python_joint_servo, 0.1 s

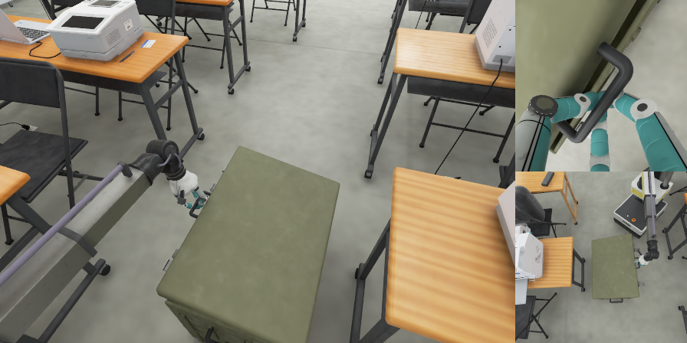R joints -39 188 192 -16 -89 -95, 731 473 540, 19 -20 -96, -68 68 -27, 0, tips 0 -10 142, 5 0 145, -4 0 145. Torso joints 297. Camera 690 -161 1352, 27 62 -74, 90 -43 -4
arm.servo_j([-0.687, 0.188, 0.192, -0.276, -1.546, -1.661])
arm.gripper.move(0.000)
arm.move_thumb(0.000, -0.010, 0.142)
arm.move_index(0.005, 0.000, 0.145)
arm.move_middle(-0.004, 0.000, 0.145)
torso.move(0.297)

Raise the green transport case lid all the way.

arm.servo_j([-0.681, 0.189, 0.192, -0.278, -1.545, -1.665])
arm.gripper.move(0.035)
arm.move_thumb(0.000, 0.010, 0.128)
arm.move_index(-0.029, -0.016, 0.112)
arm.move_middle(0.029, -0.017, 0.112)
torso.move(0.299)
